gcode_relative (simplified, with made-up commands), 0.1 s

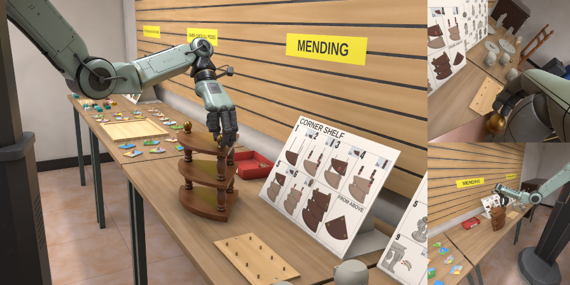R 254 -552 248, 0 0 -100, -98 -20 0, 45, tips 19 24 148, 31 88 150, 9 88 150, -14 50 76. Base. Camera -854 -305 576, 94 -19 -29, -20 -98 0

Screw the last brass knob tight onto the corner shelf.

G91 G1 X-0.5 Y0.1 Z0.3 A0.0 B0.0 C0.0 S45.3
